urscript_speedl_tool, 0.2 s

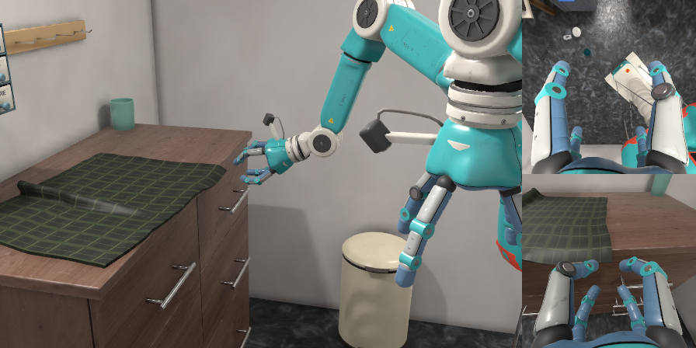R -40 438 1236, -86 41 30, 51 63 58, 44, tips 0 -29 123, 28 0 123, 0 28 123, -28 0 123. L 186 243 446, 0 100 0, -51 0 86, 126, tips 0 73 123, 73 0 123, 0 -73 123, -73 0 123. Camera 1249, 0 35 94, 100 0 0

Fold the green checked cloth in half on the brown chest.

speedl(in_tool([-0.015, -0.028, 0.084, 0.00, 0.00, 0.00]), a=5) # right
rq_move(167) # right
set_thumb([0.000, 0.000, 0.000]) # right
set_index([0.000, 0.000, 0.000]) # right
set_middle([0.000, 0.000, 0.000]) # right
set_ring([0.000, 0.000, 0.000]) # right
speedl(in_tool([0.000, 0.000, 0.000, 0.00, 0.00, 0.00]), a=5) # left
rq_move(0) # left
set_thumb([0.000, 0.000, 0.000]) # left
set_index([0.000, 0.000, 0.000]) # left
set_middle([0.000, 0.000, 0.000]) # left
set_ring([0.000, 0.000, 0.000]) # left
